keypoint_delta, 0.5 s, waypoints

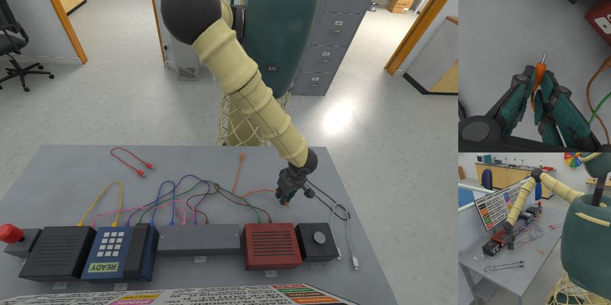R 255 715 383, 0 100 0, -90 0 -44, 11. Base. Camera 1593, 5 77 64, 100 -6 0

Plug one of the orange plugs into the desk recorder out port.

R490510456492500486508500510 B500500501
